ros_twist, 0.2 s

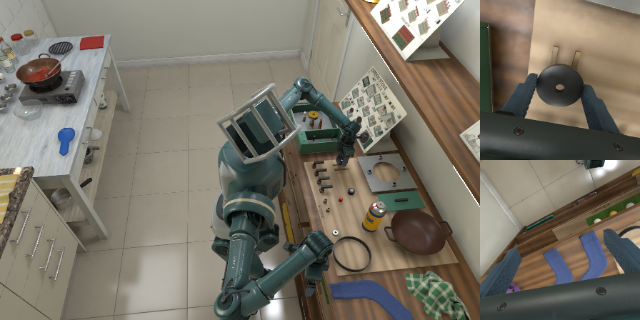R 271 -365 297, 0 0 -100, 0 100 0, 110. L 444 370 69, 0 0 -100, 25 -97 0, 59. Base. Camera 139 -852 1390, -12 65 -75, 99 16 -1

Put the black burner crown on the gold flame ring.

right_twist: {linear: {x: 0.000, y: 0.000, z: 0.000}, angular: {x: 0.00, y: 0.00, z: 0.00}}
right_gripper: {position: 0.110}
left_twist: {linear: {x: -0.052, y: 0.104, z: 0.146}, angular: {x: 0.00, y: -0.01, z: -0.29}}
left_gripper: {position: 0.049}
cmd_vel: {linear: {x: 0.000, y: 0.000}, angular: {z: 0.00}}
